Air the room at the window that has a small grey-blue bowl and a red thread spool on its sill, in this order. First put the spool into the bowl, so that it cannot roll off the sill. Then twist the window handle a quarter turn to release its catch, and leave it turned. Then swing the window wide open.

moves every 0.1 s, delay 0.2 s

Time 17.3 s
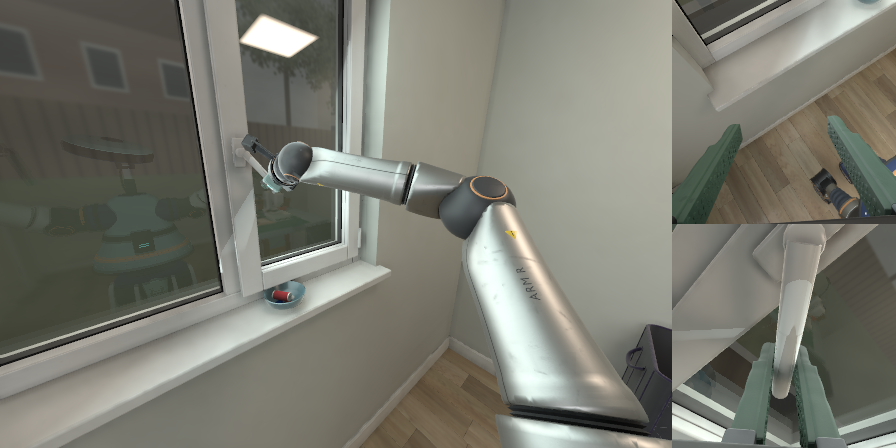C516 R456513409453522586553429547017e548515329 L401518257494581558598494518080e390525182

R515470512516502486500
R513469511516501486500
R511468509516501486500e498497497
R509467507517501487500e498501501
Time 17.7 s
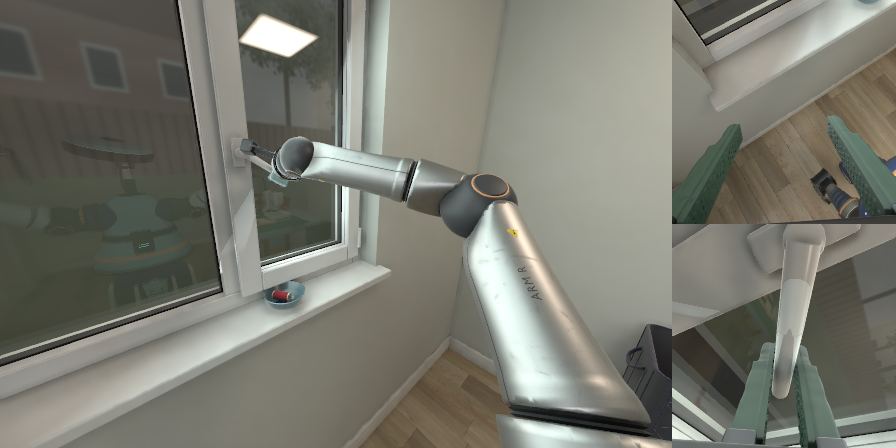C516 R460508411457516589535412532017e548515328 L401518257494581558598494518080e390525181

R507467506516501487500e498500500
R505467504516500487500e497496498
R503467503516500487500e496495496
R502470501514500490500e497496497
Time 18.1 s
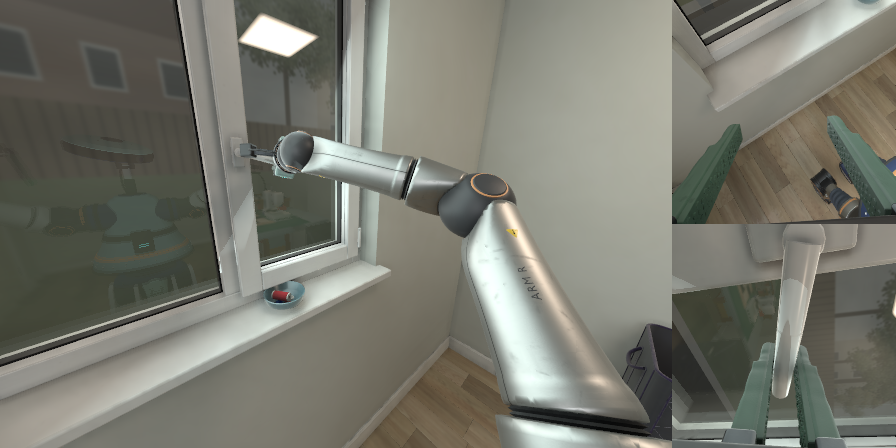C516 R461501413460508591514402515017e547515328 L401518257494581558598495518080e390525181

R501474501510500494500e497499499
R500478500507499497500
hold
hold
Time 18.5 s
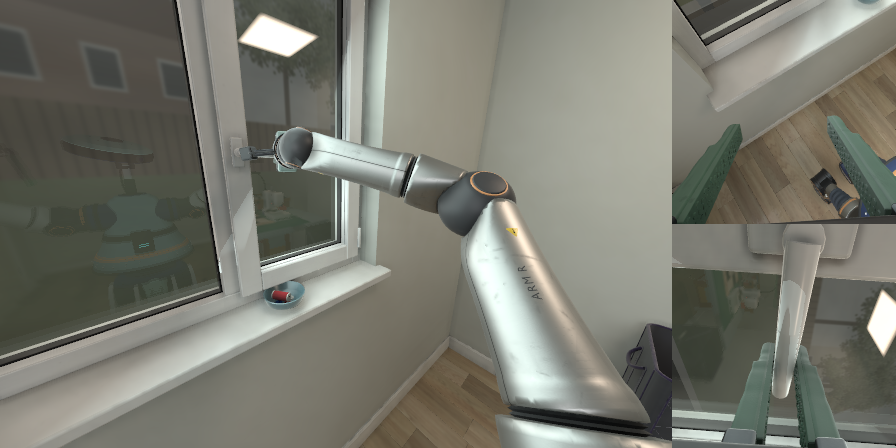C516 R462497413461503592501400504017e547514327 L401518257494581558598495518080e390525181

R504484496504498501500
R509487490504495501500
R521492480504492500500
R532497471504489500500
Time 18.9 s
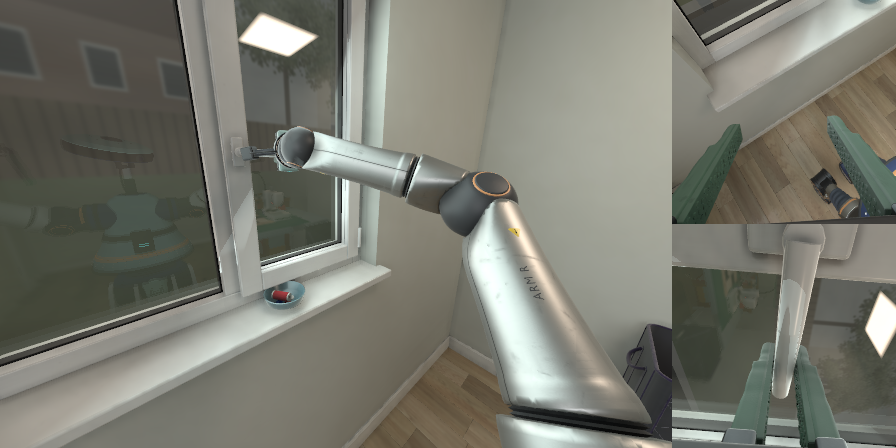C516 R462497412460503592500400503017e548514327 L401518257494581558598494518080e390525181

R541498468503488500500
R544499470502488499500
R546499474502489498500e552531492
R548499477502491498500e546537492
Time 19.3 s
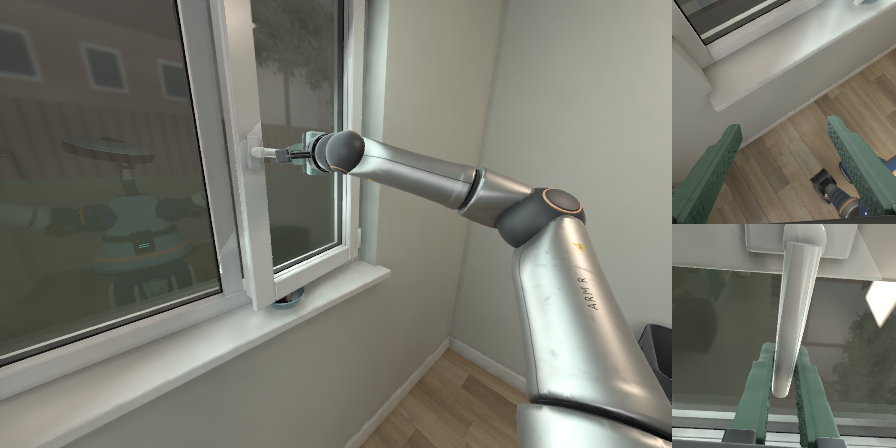C516 R475497401444500583502400501017e568519326 L401518257494581558598494518080e390526181

R550499481502492498500
R552499484502492498500
R553499488502492498500
R554499491503492498500
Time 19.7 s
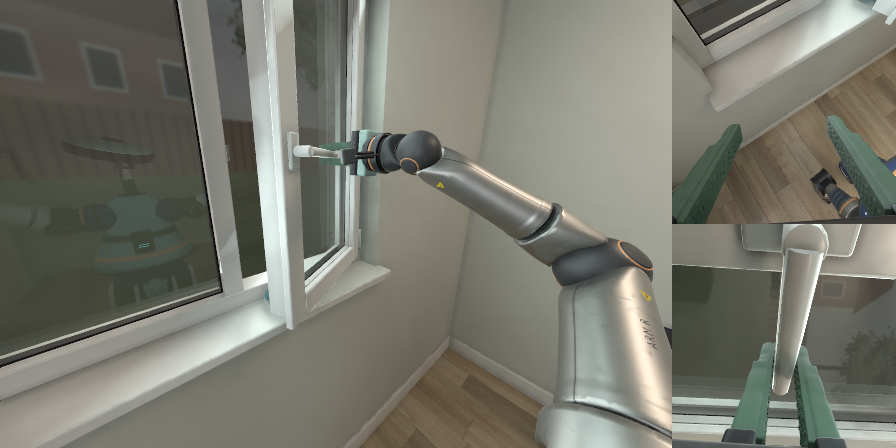C516 R496497391431500573503400502017e589535322 L401518257494581558598494518080e390526181

R555499495503493498500
R555499499503494498500
R555499503503495498500
R555499506503495499500
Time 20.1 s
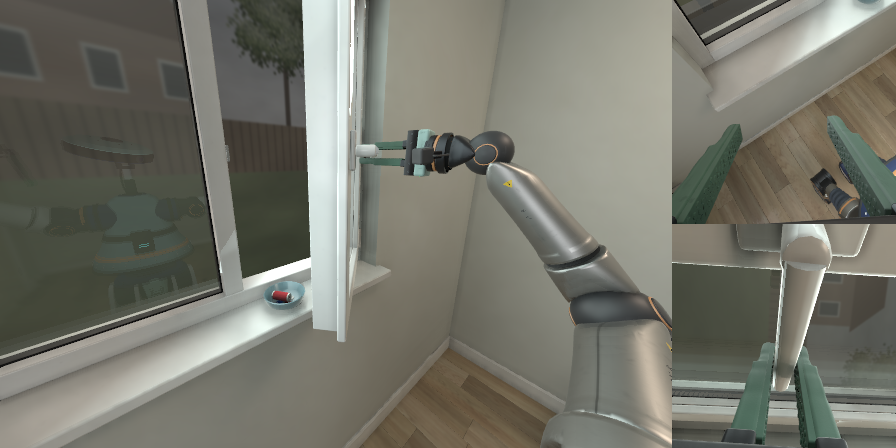C516 R518497386421500562502400502017e598552319 L401518257494581558598494518080e390526181

R555499511503495499500
R554499514503496499500
R552499518503497499500
R549499520504497499500
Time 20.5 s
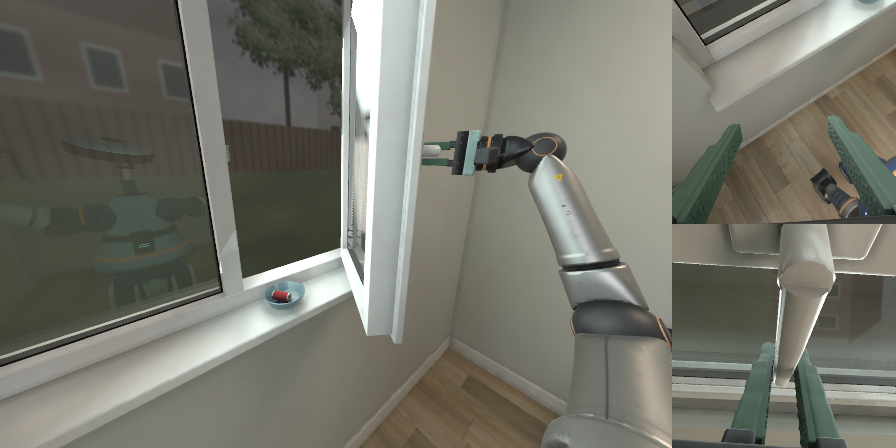C516 R541497388415500552502400503017e599557319 L401518257494581558598494518080e390526181

R542499520504498499500
R532499518
R521499513504501500500
R513499509
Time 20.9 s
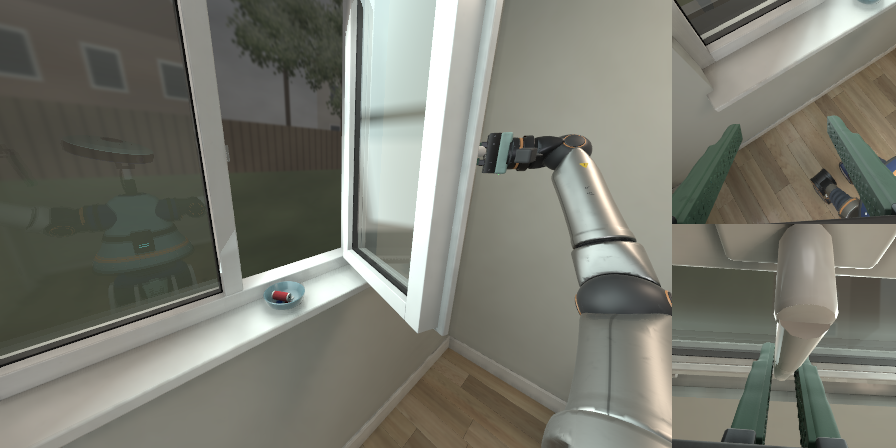C516 R560497395411501546501400504017e597547318 L401518257494581558598495518080e390526181

hold
hold
R502499503
hold
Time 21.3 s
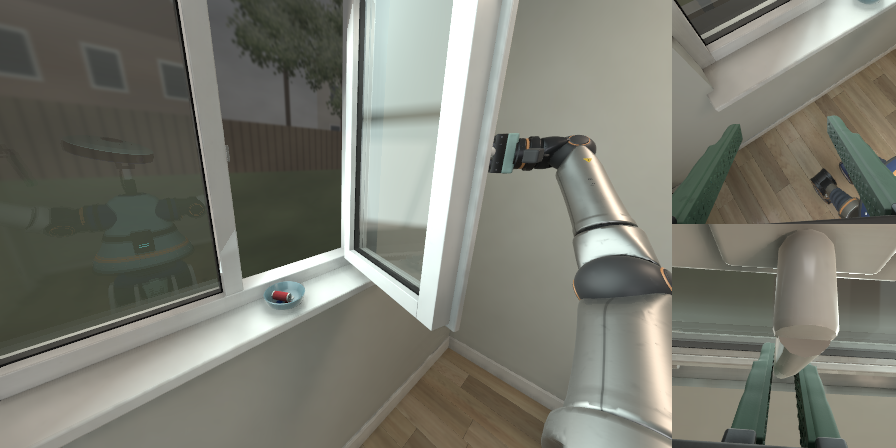C516 R564497397411501545500400503017e595540319 L401518257494581558598495518080e390526181

hold
R502499503503502500535
hold
hold
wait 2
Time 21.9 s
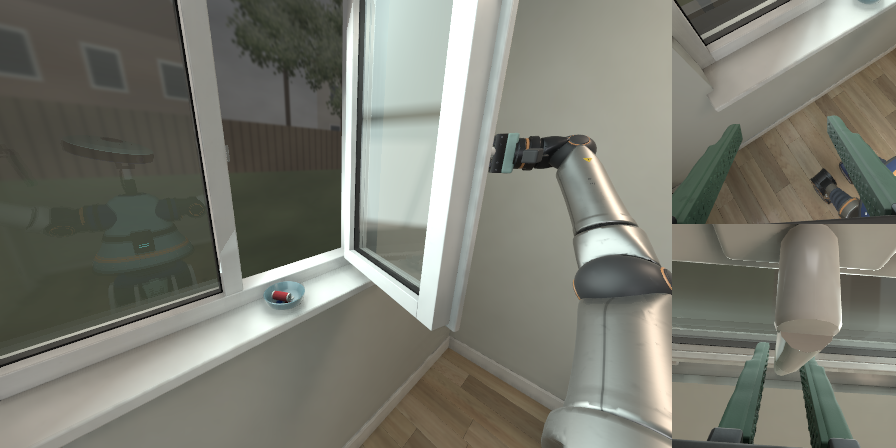C516 R564497398411501546500400502032e595541319 L401518257494581558598495518080e390526181

hold
R501500499
R506501498499499500500
R512501498497499500509
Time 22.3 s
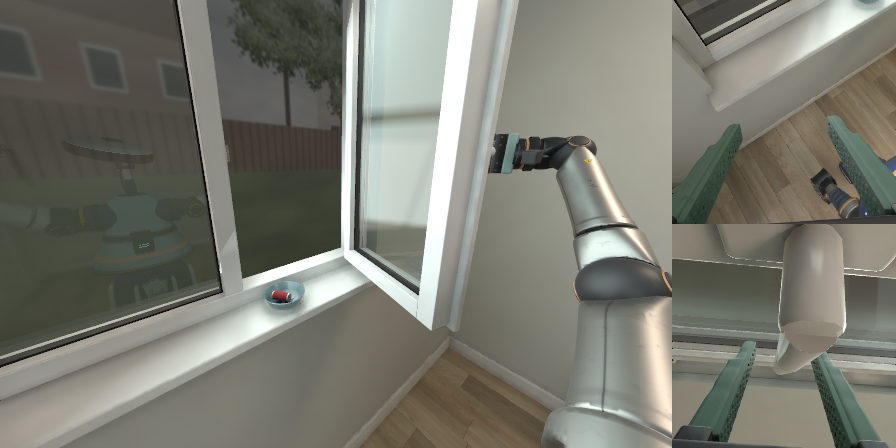C516 R564497398412500547500400501052e595541319 L401518257494581558598495518080e390526181

R524502501498504500500
R534504505499510500516
R538505509500513500500
R533505512500512500504
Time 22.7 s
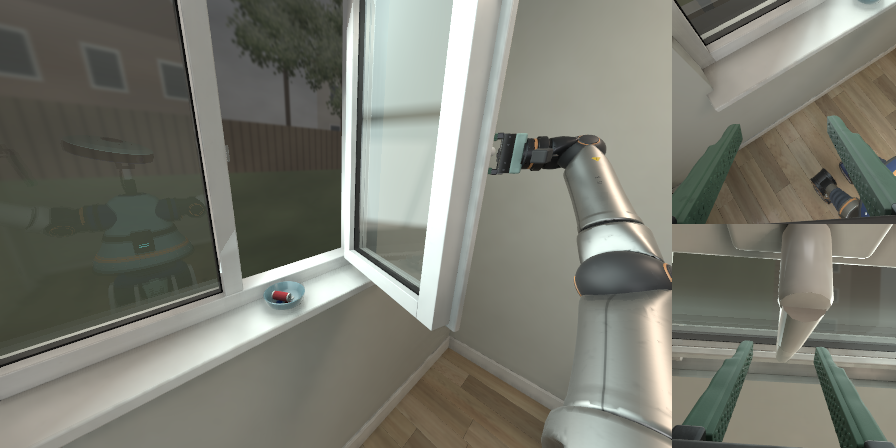C516 R570497397412501548500400503061e595539318 L401518257494581558598494518080e390526181

R524505510500509500500
R514503506500505500500
R507501503
hold
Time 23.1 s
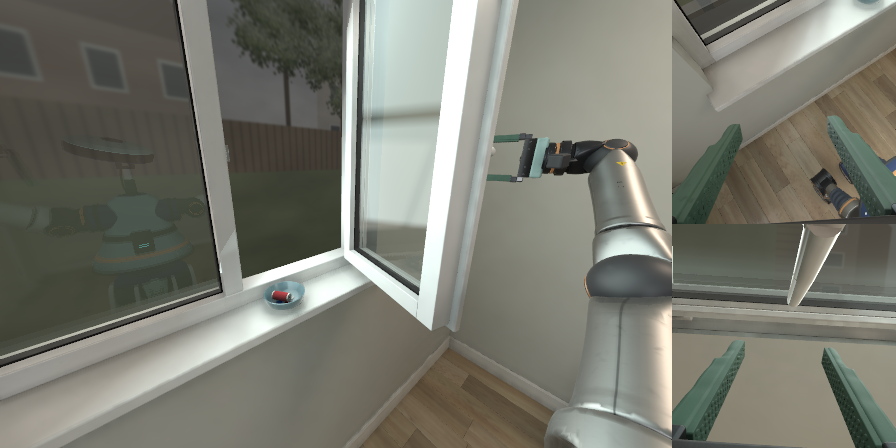C516 R584499401421501562501400503073e597539316 L401518257494581558598494518080e390526181

hold
hold
hold
hold
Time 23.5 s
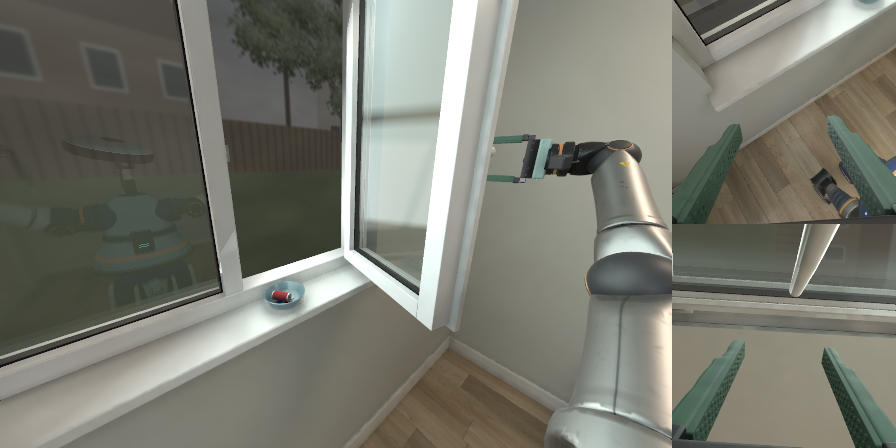C516 R586500402422501563501400503073e596538316 L401518257494581558598494518080e390526181

hold
hold
hold
hold
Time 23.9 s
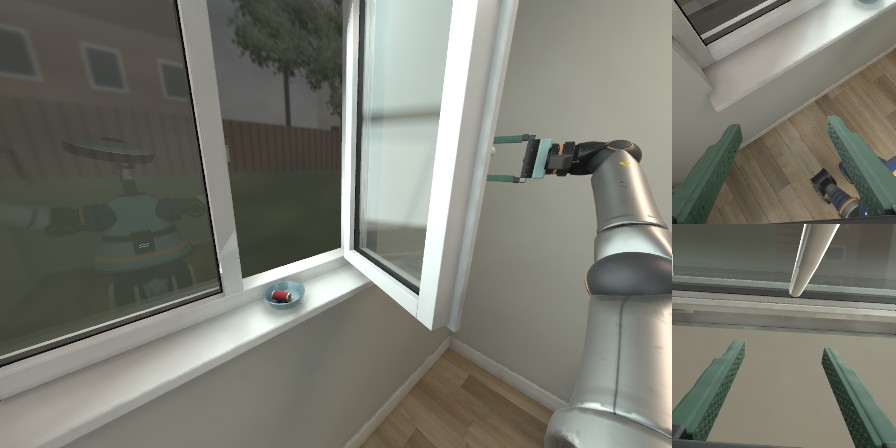C516 R586500402422501563501400503073e596538316 L401518257494581558598495518080e390526181

hold
hold
hold
hold
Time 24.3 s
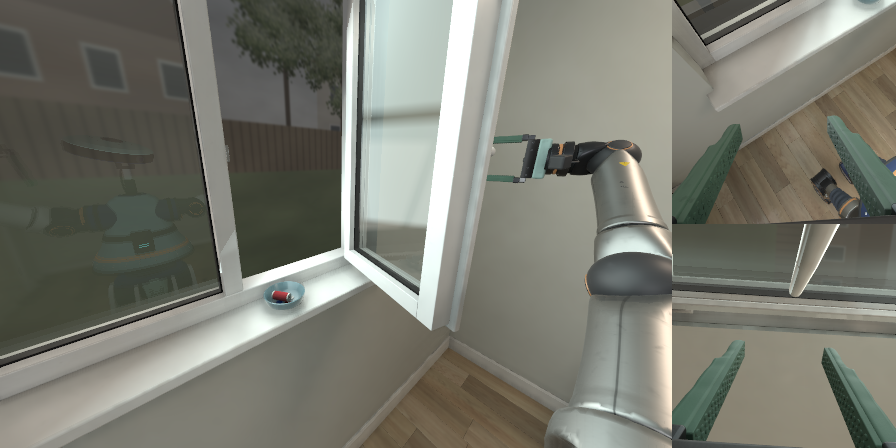C516 R586500402422501563501400503073e596538316 L401518257494581558598495518080e390526181

done
